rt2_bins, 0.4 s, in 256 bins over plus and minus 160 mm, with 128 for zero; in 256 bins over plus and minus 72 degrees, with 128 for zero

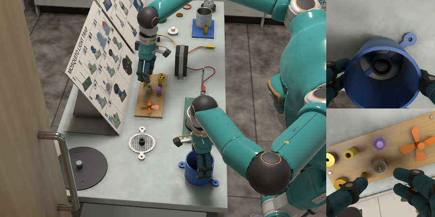R 595 -125 89, 2 5 -100, 26 97 5, 33, tips 0 -26 146, 12 24 146, -12 24 146. L 399 242 60, 0 0 -100, 26 -96 0, 83, tips 0 54 146, 12 -46 147, -12 -47 146. Base. Camera 444 1130 1140, 5 -72 -69, -100 -8 1

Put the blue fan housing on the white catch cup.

0 128 128 128 128 128 128 188 128 128 128 128 128 128 128 128 128 127 128 147 128 128 123 122 128 121 127 128 137 127 128 135 127 128 128 128
